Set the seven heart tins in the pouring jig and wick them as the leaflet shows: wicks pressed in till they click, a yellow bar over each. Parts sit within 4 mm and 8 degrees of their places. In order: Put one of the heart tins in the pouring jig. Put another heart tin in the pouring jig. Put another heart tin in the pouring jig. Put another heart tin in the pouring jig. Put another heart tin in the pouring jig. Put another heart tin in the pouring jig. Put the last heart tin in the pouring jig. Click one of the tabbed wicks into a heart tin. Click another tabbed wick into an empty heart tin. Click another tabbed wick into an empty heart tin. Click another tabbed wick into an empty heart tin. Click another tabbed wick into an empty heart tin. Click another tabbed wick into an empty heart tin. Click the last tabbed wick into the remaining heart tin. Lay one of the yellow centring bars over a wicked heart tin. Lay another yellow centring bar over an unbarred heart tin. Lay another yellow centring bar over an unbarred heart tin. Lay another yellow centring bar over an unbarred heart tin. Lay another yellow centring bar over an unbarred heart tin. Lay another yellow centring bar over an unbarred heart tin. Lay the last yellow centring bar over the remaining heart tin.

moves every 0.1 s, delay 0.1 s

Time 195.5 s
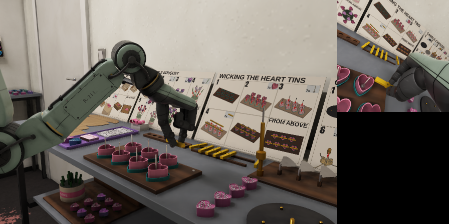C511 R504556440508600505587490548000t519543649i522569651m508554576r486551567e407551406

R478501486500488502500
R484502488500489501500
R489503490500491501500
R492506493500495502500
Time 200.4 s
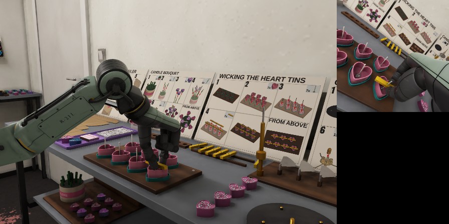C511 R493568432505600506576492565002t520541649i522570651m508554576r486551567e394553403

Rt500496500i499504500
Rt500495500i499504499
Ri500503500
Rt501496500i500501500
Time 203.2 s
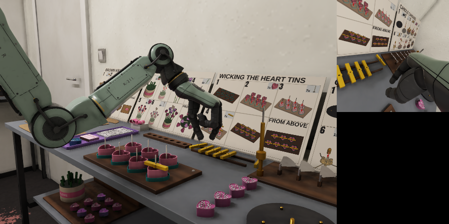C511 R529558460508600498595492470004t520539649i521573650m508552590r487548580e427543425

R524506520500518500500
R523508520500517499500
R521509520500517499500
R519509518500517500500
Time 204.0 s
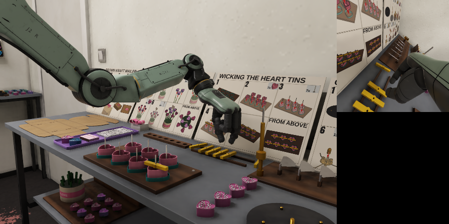C511 R545566475506600494570492429004t520539649i521573650m508552590r487548580e448522446

R503516503
R501515501
R500512500
R499507500
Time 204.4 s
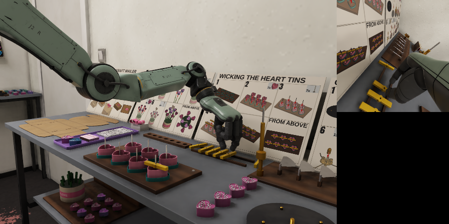C511 R547572476506600494568491427004t520539649i521573650m508552590r487548580e451518448

hold
hold
R500500500500501500500
R501502499
R501504499
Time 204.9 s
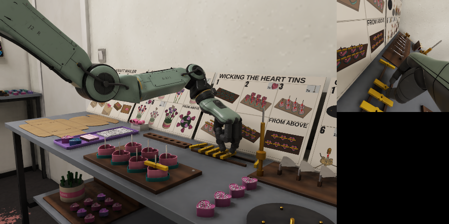C511 R546573476506600494567491427004t520539649i521573650m508552590r487548580e450519448

R500506498
R499506499
R499505499
R499505500
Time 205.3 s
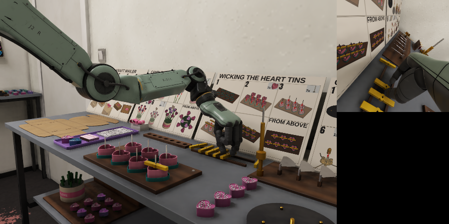C511 R547576475506600494567491426004t520539649i521573650m508552590r487548580e450519448

R500505499
R501504499
hold
R500500500
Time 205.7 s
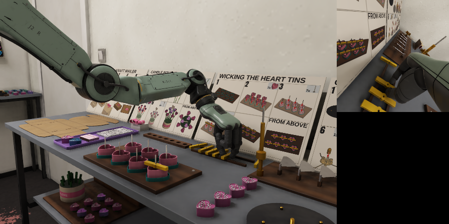C511 R547578475506600494567491426004t520539649i521573650m508552590r487548580e450519448

hold
hold
Rt500503500i500498500
R499500500t500506500i500496500
Ri500495500
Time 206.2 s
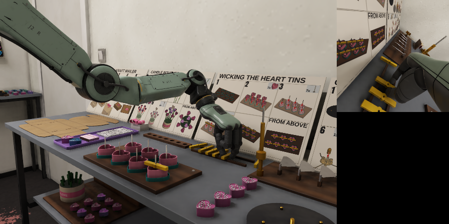C511 R547578475506600494567491426003t520541649i521572650m508552590r487548580e450519448

Rt500505500i500495500
Rt500503499i500497499
Rt500507497i501493497m500500497r500500497
R500500501t501509496i502491496m500499496r500500496
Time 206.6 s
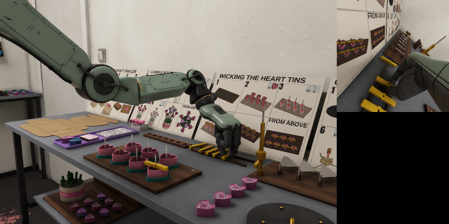C511 R546578475506600494567491426000t519543649i521571651m508552590r487548580e450519448

R500496501
R500491500t501510498i501491498m500500496r500500497
R499486500t501510498m500500496r500500497
R498482500m500500496r500500497
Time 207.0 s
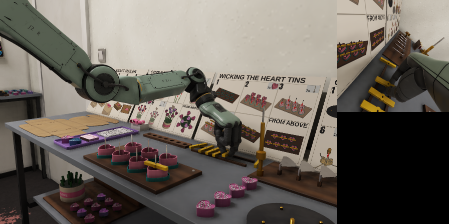C511 R546575475506600494567491426000t519544649i521570650m508552584r487548575e450519448

R495478499500499500500m500500496r500501497
R492478497500498500500m500500496r500501497
R490484497500492500500
R489490497500486501500m500501497r500501497
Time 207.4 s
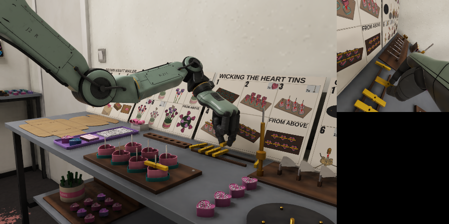C511 R544566475507600495569491429000t519544649i521570651m508552579r487549571e448522446

R485493494500483501500
R482493493500482500500
R480492492500482500500m500501498r500501498
R480491492500482500500
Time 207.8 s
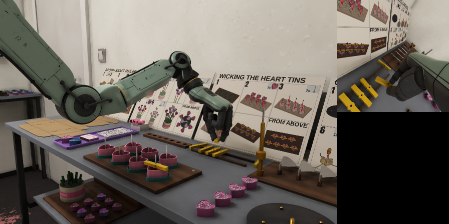C511 R537562473508600497586492449000t519544649i521570651m508553577r487550569e439531439

R480492492500483500500
R480494492500483500500
R479494491500482501500
R478494490500482501500
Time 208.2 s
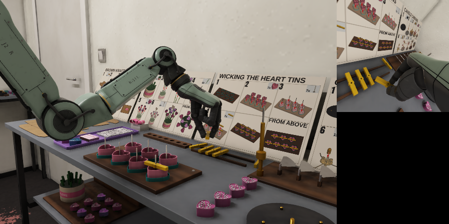C511 R529559469509600499596491474000t519544649i521570651m508554576r487551567e430540431

R476495489500483500500
R474497487500483500500
R471498486500482501500
R469499485500482501500
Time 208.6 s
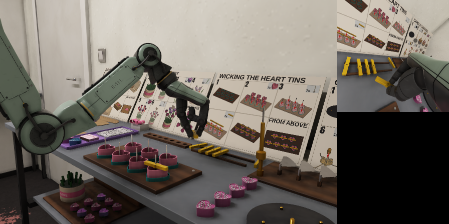C511 R518557464509600501600491501000t519544649i521570651m508554576r487551567e421546422

R467501484500483501500
R466501483500483501500
R465500483500482501500
R464499483500483501500
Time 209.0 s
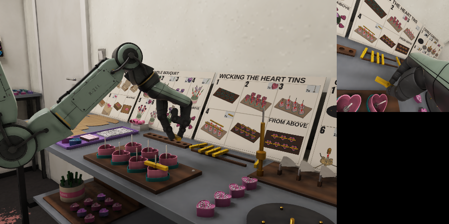C511 R503557458508600503596491528000t519544649i521570651m508554576r487551567e409550413

R466500484500484501500
R469500486500485501500
R472500488500486501500
R476500489500488501500
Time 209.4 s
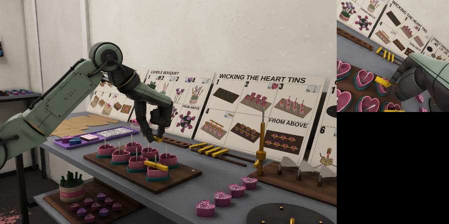C511 R488556452508600505586491550000t519544649i521570651m508554576r487551567e396552406

R481500491500490501500
R484501493500491501500
R489504494500494501500
R493506495
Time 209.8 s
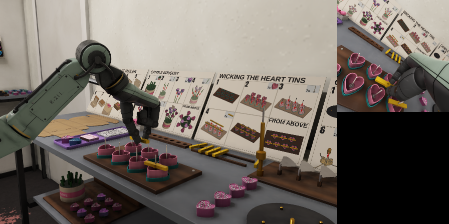C511 R480556448507600506577491563000t519544649i521570651m508554576r487551567e389553403

R496507498
R499506500500500501500
R500504500
hold
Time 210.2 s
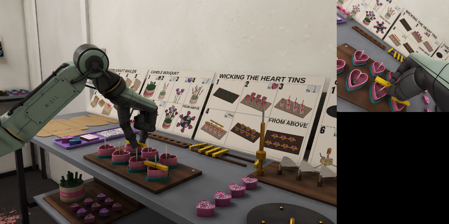C511 R478559447506600506577491563000t519544649i521570651m508554576r487551567e386553402

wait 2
R500501500
R501504500500501500500
R501505500500502500500
R500505500
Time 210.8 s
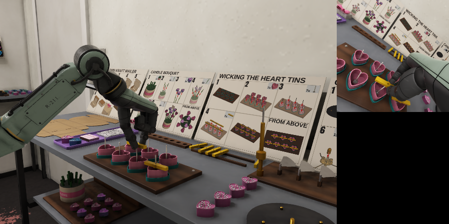C511 R479560447506600506577492563000t519544649i521570651m508554576r487551567e386553402

R500504499
R500504499t502509497r500501500
R500504500
R500504500
